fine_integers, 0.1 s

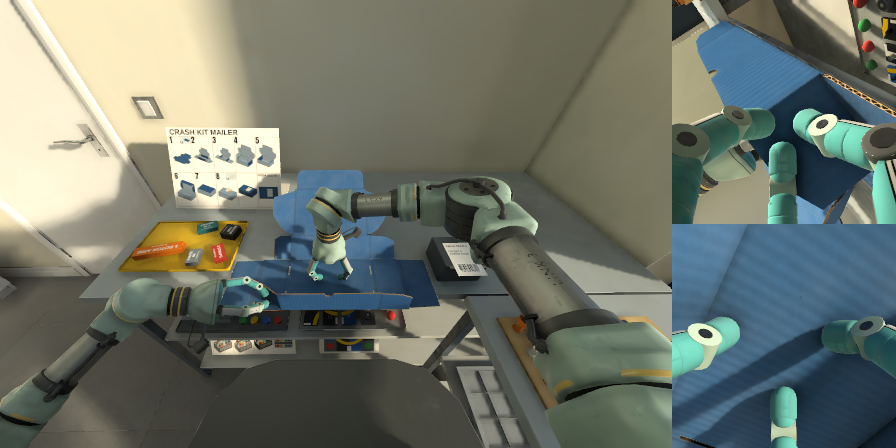R 501 19 865, 1 0 -100, -100 -2 -1, 53, tips 0 -39 145, 30 17 144, -27 15 144. L 387 180 906, 23 -90 -38, -9 36 -93, 15, tips 0 16 147, 14 -7 147, -12 -8 146. Base. Head 0 42. Camera 105 2 1410, 74 0 -67, 0 -100 0
50114,1950,86546,-22402,21949,-36,5339,0,-3861,14510,2965,1717,14429,-2718,1534,14436,38729,18049,90641,-3117,24789,-16684,1455,0,1564,14678,1377,-743,14663,-1212,-803,14631,0,0,0,-8,7334

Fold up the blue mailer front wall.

49569,1869,84891,-22593,22075,366,6238,0,-3960,14610,3311,1920,14628,-3368,1897,14632,43034,15796,90691,-1917,25669,-16570,1591,0,1554,14677,1361,-733,14656,-1489,-904,14712,-2,9,-2,-4,7325
